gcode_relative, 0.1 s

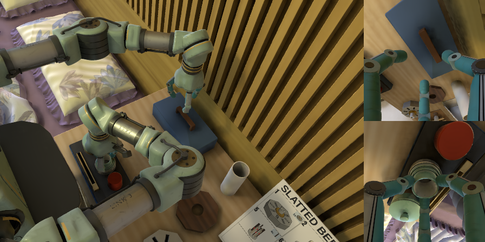R 332 61 843, -1 0 -100, -100 6 1, 35, tips 0 -26 146, 24 15 146, -20 12 146. L 637 69 948, -1 0 -100, 100 -2 -1, 62, tips 0 40 146, 34 -19 147, -34 -19 146. Camera 182 -389 1741, 41 40 -82, 81 -57 13

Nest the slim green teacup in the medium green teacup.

T1 G91 G1 X0.1 Y0.1 Z-1.8 A0.0 B0.0 C0.0 S20.6
T2 G91 G1 X0.0 Y0.0 Z0.0 A0.0 B0.0 C0.0 S62.7
